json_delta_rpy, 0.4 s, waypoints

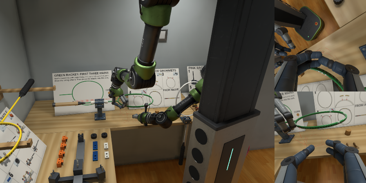R 406 79 882, 89 -24 -39, -28 -96 -5, 29, tips 0 -24 145, 12 22 146, -12 22 146. L 514 161 898, -30 -17 -94, 79 51 -34, 0, tips 0 4 128, 12 -4 130, -12 -5 130. Base. Camera -555 660 1561, 79 -45 -42, -49 -87 3

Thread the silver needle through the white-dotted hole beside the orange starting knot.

{"right": {"position": {"x": 0.0, "y": -0.1, "z": 0.0}, "thumb": {"thumb_x": 0.0, "thumb_y": -0.1, "thumb_z": 0.2}, "index": {"index_x": 0.0, "index_y": -0.2, "index_z": 0.4}, "middle": {"middle_x": 0.0, "middle_y": -0.2, "middle_z": 0.4}}, "left": {"position": {"x": -2.3, "y": 3.2, "z": 0.1}, "thumb": {"thumb_x": 0.0, "thumb_y": -1.9, "thumb_z": -0.8}, "index": {"index_x": 0.0, "index_y": 2.4, "index_z": -1.7}, "middle": {"middle_x": 0.0, "middle_y": 2.3, "middle_z": -1.5}}}
